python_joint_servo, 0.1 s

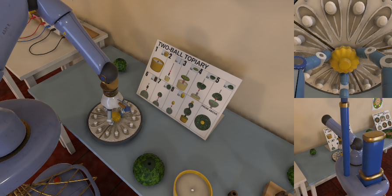R joints -38 57 -48 121 74 40 135, 441 -13 44, 0 0 -100, -95 31 0, 51, tips 0 -33 147, 33 16 146, -25 18 146. Torso joints 530. Base. Camera 209 -509 743, 44 52 -74, 79 -62 4
arm.servo_j([-0.671, 0.986, -0.839, 2.118, 1.294, 0.705, 2.363])
arm.gripper.move(0.051)
arm.move_thumb(0.000, -0.033, 0.147)
arm.move_index(0.033, 0.016, 0.146)
arm.move_middle(-0.025, 0.018, 0.146)
torso.move(0.530)
base.move(0.000, 0.000, 0.000)

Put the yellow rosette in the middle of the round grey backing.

arm.servo_j([-0.665, 0.985, -0.832, 2.120, 1.305, 0.705, 2.360])
arm.gripper.move(0.054)
arm.move_thumb(0.000, -0.034, 0.147)
arm.move_index(0.033, 0.018, 0.147)
arm.move_middle(-0.028, 0.020, 0.146)
